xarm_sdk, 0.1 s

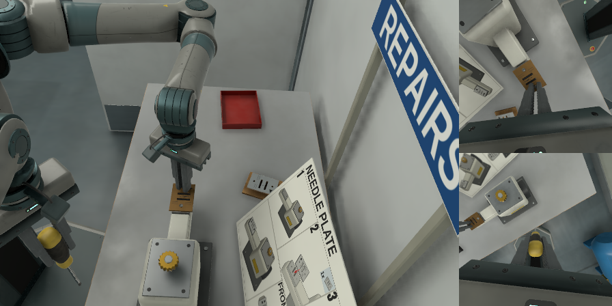R 397 -139 291, 0 0 -100, -42 -91 0, 29. L 498 162 122, 0 1 -100, -98 19 0, 8. Base. Camera 724 -343 870, -15 64 -75, 96 27 4
right.set_servo_cartesian([396.7, -138.8, 291.4, 180.0, 0.0, -25.1])
right.set_gripper_position(192)
left.set_servo_cartesian([498.0, 162.0, 121.6, 180.0, 0.3, -100.7])
left.set_gripper_position(55)
base.move(0.0, 0.0, 0.0)

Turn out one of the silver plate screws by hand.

right.set_servo_cartesian([396.6, -138.7, 291.7, 179.9, 0.0, -25.1])
right.set_gripper_position(0)
left.set_servo_cartesian([497.6, 162.0, 121.7, 180.3, 0.0, -72.7])
left.set_gripper_position(39)
base.move(0.1, 0.0, 0.0)
